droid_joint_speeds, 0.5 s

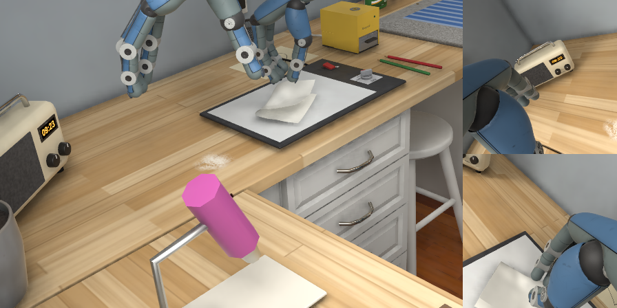R joints 137 25 17 122 -128 -37 130, 667 -290 853, -1 9 -100, 94 -34 -4, 13, tips 26 55 198, 37 94 200, 7 95 200, -22 95 194. L joints 131 17 46 95 88 47 -102, 792 80 1011, 0 0 -100, -100 0 0, 154, tips 26 17 196, 37 -167 198, 7 -168 200, -22 -169 194. Torso joints 208. Camera 619 1021 1368, 13 -87 -47, -99 -8 -11

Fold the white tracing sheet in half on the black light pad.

[-0.04, -0.07, 0.03, -0.02, -0.01, -0.07, 0.03, 0.87, 0.000, -0.006, 0.000, 0.000, 0.008, 0.000, 0.000, 0.008, -0.002, 0.000, 0.005, 0.000, 0.00, 0.00, 0.00, 0.00, 0.00, 0.00, 0.00, 0.00, 0.000, 0.000, 0.000, 0.000, 0.000, 0.000, 0.000, 0.000, 0.000, 0.000, 0.000, 0.000, 0.000]
